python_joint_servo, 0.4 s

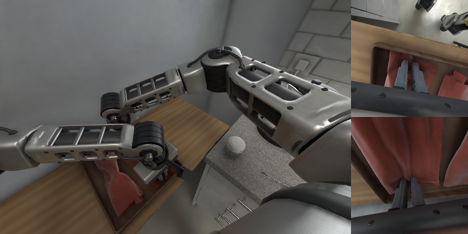R joints 88 7 -108 84 -106 66 59, 481 33 21, 27 5 -96, -40 92 -7, 9. L joints 77 8 -99 112 -109 82 -51, 286 -53 19, 3 -7 -100, -40 92 -7, 9. Torso joints 483. Base. Head -22 45. Camera 115 -31 449, 66 -27 -71, -37 -93 0
right.servo_j([1.541, 0.121, -1.885, 1.471, -1.851, 1.160, 1.037])
right.gripper.move(0.009)
left.servo_j([1.341, 0.134, -1.722, 1.948, -1.896, 1.433, -0.886])
left.gripper.move(0.009)
torso.move(0.483)
base.move(0.000, 0.000, 0.000)
head.move(-0.384, 0.785)

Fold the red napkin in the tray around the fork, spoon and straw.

right.servo_j([1.534, 0.102, -1.889, 1.455, -1.851, 1.165, 1.039])
right.gripper.move(0.006)
left.servo_j([1.338, 0.143, -1.727, 1.954, -1.896, 1.433, -0.884])
left.gripper.move(0.006)
head.move(-0.383, 0.785)
